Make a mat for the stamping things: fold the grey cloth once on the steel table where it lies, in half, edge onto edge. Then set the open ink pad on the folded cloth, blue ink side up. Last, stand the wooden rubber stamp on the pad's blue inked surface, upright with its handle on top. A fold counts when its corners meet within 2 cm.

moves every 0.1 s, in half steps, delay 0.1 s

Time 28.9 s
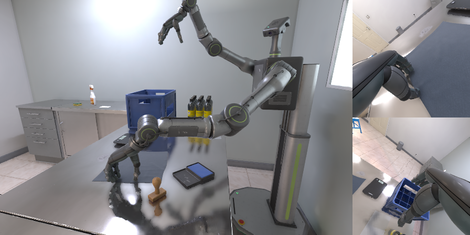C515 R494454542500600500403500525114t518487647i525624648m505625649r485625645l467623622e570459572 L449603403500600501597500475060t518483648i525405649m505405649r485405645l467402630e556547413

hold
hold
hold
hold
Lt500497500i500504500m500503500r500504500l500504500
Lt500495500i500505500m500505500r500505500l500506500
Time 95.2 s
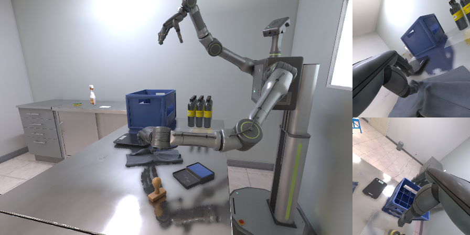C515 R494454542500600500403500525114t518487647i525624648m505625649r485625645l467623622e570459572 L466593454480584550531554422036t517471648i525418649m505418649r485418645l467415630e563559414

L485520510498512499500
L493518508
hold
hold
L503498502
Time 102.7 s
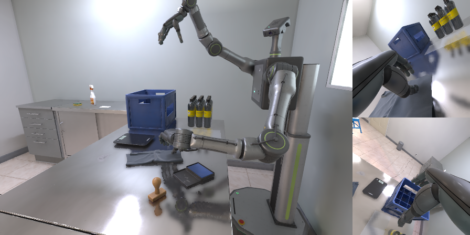C515 R494454541500600500403500525114t518487647i525624648m505625649r485625645l467623622e570459572 L493597461483586548529550419039t517472648i525416649m505416649r485415645l467412630e588569400

L438466499476482489500
L419470500473478487500
L403476500470476488500
L395480503468474487500
L393486502469474485500
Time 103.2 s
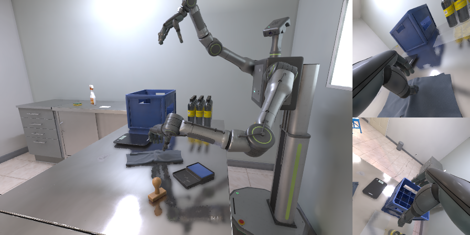C515 R494454542500600500403500525114t518487647i525624648m505625649r485625645l467623622e570459572 L477593460486595529544532416039t517473648i525416649m505416649r485415645l467412630e574565407

L396492501469474485500
L403498500472476484500
L408504501474476485500
L415508500476478486500
L422510500477480487500
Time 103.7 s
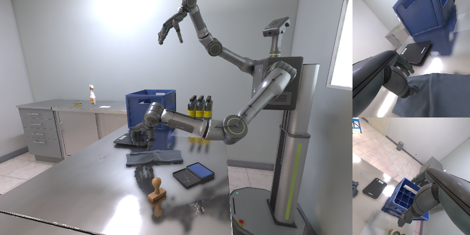C515 R494454542500600500403500525114t518487647i525624648m505625649r485625645l467623622e570459572 L457593458494599510560512421039t517473648i525416649m505415649r485415645l467412630e556558423

L438510499481484489500
L454506499486488492500
L474502501490492497500
L490500501
hold
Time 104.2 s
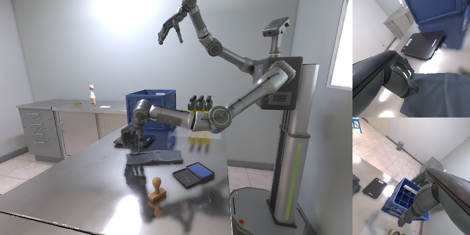C515 R494454542500600500403500525114t518487647i525624648m505625649r485625645l467623622e570459572 L448595458500600501567501426039t517473648i525416649m505415649r485415645l467412630e547552433

hold
hold
hold
L502502504500506500500t501503500i500497500m500497500r500498500l500498500
L502508505500514500500r500497500l500497500
L502514505500520500500
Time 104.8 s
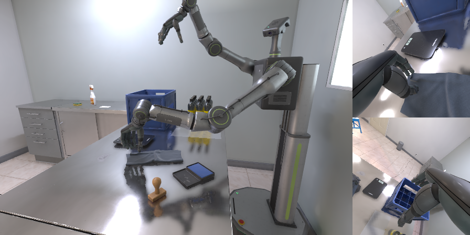C515 R494454542500600500403500525114t518487647i525624648m505625649r485625645l467623622e570459572 L448596458499600501566501425042t518474648i525414649m505414649r485414645l467411630e546552434

L502522505498522499500t500502500
L502524505500520500500
L502524505500516500500
L502520504
L502512504
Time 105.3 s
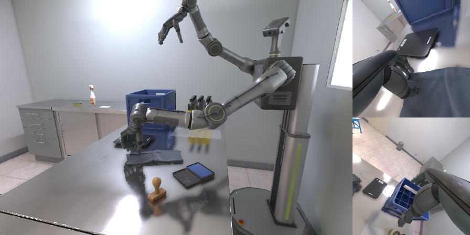C515 R494454542500600500403500525114t518487647i525624648m505625649r485625645l467623622e570459572 L447601459500600501555501417046t518476648i525413649m505413649r485412645l467409630e543548438

hold
hold
hold
L506498501
hold
hold
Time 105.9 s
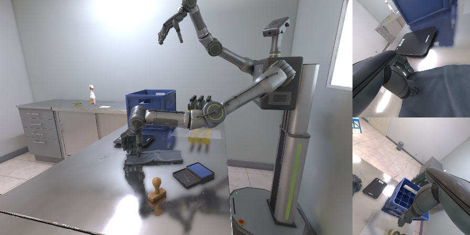C515 R494454542500600500403500525114t518487647i525624648m505625649r485625645l467623622e570459572 L447602459500600501554501416046t518476648i525413649m505413649r485412645l467409630e542548439

hold
hold
hold
L506494501
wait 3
Lt500497500i500502500m500501500r500502500l500503500
Lt500494500i500505500m500505500r500505500l500506500
Lt500494500i500505500
Lt500495500i500505500m500505500r500505500l500505500
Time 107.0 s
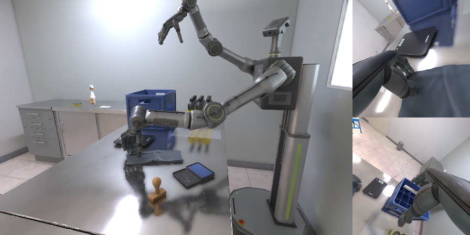C515 R494454542500600500403500525114t518487647i525624648m505625649r485625645l467623622e570459572 L448602459500600501554501416039t518473648i525416649m505415649r485415645l467413630e543549438

Lt500495500i500505500m500505500r500505500l500505500
Lt500495500i500505500m500505500r500505500l500505500
Lt500495500i500505500m500505500r500505500l500505500
Lt500495500i500505500m500505500r500505500l500505500
Lt500495500i500505500m500505500r500505500l500505500
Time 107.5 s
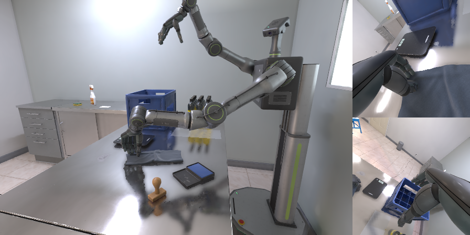C515 R494454542500600500403500525114t518487647i525624648m505625649r485625645l467623622e570459572 L448602459500600501554501416024t518465648i525423649m505423649r485423645l467421630e543549438

Lt500495500i500505500m500505500r500505500l500505500
Lt500495500i500506500m500505500r500505500l500505500
Lt500495500i500506500m500505500r500505500l500505500
Lt499495500i500506500m500505500r500505500l500505500
Lt499495500i500506500m500505500r500505500l500505500
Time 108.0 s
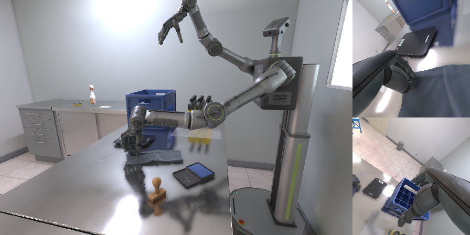C515 R494454542500600500403500525114t518487647i525624648m505625649r485625645l467623622e570459572 L448602459500600501554501416008t518458648i525432650m505431649r485430645l467429630e543549438

Lt500495500i500506500m500505500r500505500l501505500
Lt500494500i500506500m500505500r500505500l501505500
Lt500494500i500507499m500505500r500505500l500505500
Lt500494500m500505500r500505500l500505500
Lt500494499m500505500r500505500l500504500
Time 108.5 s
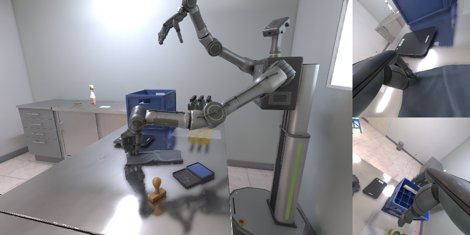C515 R494454542500600500403500525114t518487647i525624648m505625649r485625645l467623622e570459572 L448602459500600501554501416000t518452649i525439650m505438649r485438645l467437630e543549438

Lt501489496i499506498m500502499
Lt503473489i498514494m500506496
Lt505461481i497522490m501509494
Lt506459480i498524489
hold
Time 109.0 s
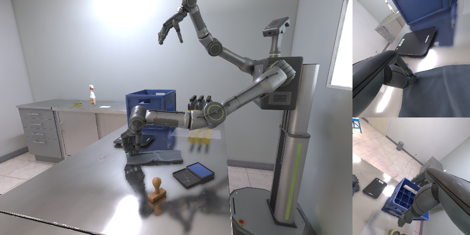C515 R494454542500600500403500525114t518487647i525624648m505625649r485625645l467623622e570459572 L448602459500600501554501416000t517446648i526439650m505442648r485442645l467440630e543549438

Lt506463481
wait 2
L503494502499498502500
L499490502499496502500
L493486501500492500500
L487484499500488500500
